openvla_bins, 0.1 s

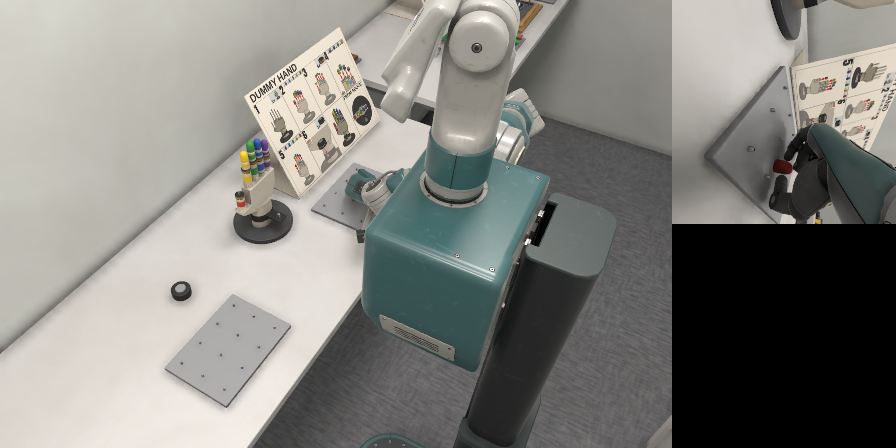R 89 -73 1513, 40 7 91, -83 -41 39, 11, tips 17 29 106, 18 66 108, 6 43 74, -10 41 66, -22 39 59. Base. Camera 1809, 0 -70 -71

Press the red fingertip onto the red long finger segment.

128 128 128 128 128 128 21 128 128 128 128 127 128 128 128 128 128 128 128 128 128 128 128 128 128
